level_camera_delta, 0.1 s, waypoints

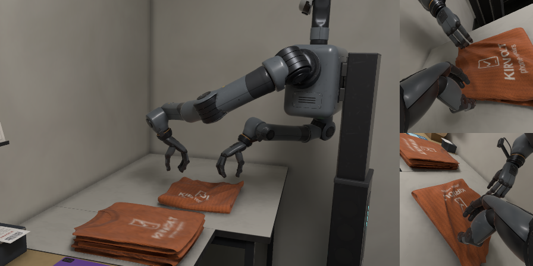R 140 457 1563, 1 99 -13, -99 -1 -14, 39, tips 17 19 123, 26 75 124, 6 75 125, -15 75 121. L -90 445 1585, -13 99 -4, -94 -13 -32, 39, tips 17 -19 124, 26 -75 125, 6 -75 125, -15 -75 121. Base. Camera 550, 0 18 98, 100 -3 0

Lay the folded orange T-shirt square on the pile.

R499504499504507497499t500500500i500499500m500499500r500499500 L498505493500507498502t500502500i500499500m500499500r500500500 B500500500
